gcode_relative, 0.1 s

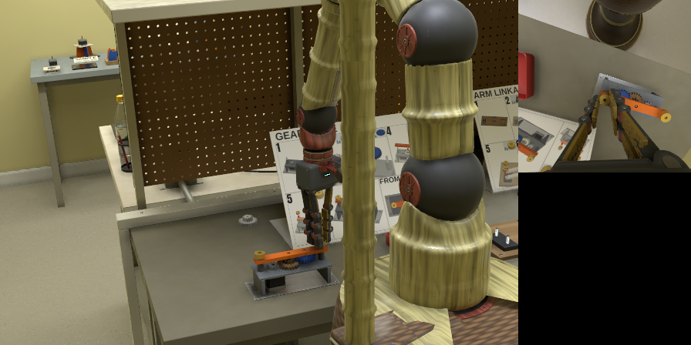R 453 -15 106, -1 0 -100, -21 98 0, 20. Base. Camera -763 663 783, 86 -38 -35, -42 -91 -5

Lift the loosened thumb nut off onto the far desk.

G91 G1 X0.0 Y0.0 Z0.0 A0.2 B0.1 C12.7 S10.4
